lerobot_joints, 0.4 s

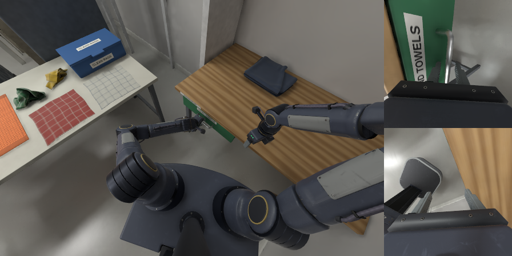R joints 6 26 11 125 -42 39 -1, 363 -196 952, 0 0 -100, 64 -77 0, 80. L joints 54 111 56 89 -159 35 -46, 557 80 690, 61 -35 -71, -61 35 -71, 34. Torso joints 588. Base. Head 15 62. Camera 35 17 1583, 45 12 -88, 26 -97 0
{"right_j1.pos": 6.2, "right_j2.pos": 26.3, "right_j3.pos": 11.0, "right_j4.pos": 124.7, "right_j5.pos": -42.0, "right_j6.pos": 38.6, "right_j7.pos": -0.9, "right_grip.pos": 73, "left_j1.pos": 54.5, "left_j2.pos": 111.1, "left_j3.pos": 55.6, "left_j4.pos": 89.2, "left_j5.pos": -158.9, "left_j6.pos": 35.3, "left_j7.pos": -46.5, "left_grip.pos": 31, "t1.pos": 588.4, "forward.pos": 0.0, "left.pos": 0.0, "turn_left.pos": 0.0, "pan.pos": 15.0, "tilt.pos": 62.0}

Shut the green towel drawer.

{"right_j1.pos": 6.2, "right_j2.pos": 26.2, "right_j3.pos": 11.0, "right_j4.pos": 124.7, "right_j5.pos": -42.0, "right_j6.pos": 38.6, "right_j7.pos": -0.9, "right_grip.pos": 73, "left_j1.pos": 59.5, "left_j2.pos": 106.5, "left_j3.pos": 55.0, "left_j4.pos": 100.0, "left_j5.pos": -158.6, "left_j6.pos": 39.6, "left_j7.pos": -45.3, "left_grip.pos": 38, "t1.pos": 588.4, "forward.pos": 0.1, "left.pos": -0.1, "turn_left.pos": 0.0, "pan.pos": 14.9, "tilt.pos": 61.9}
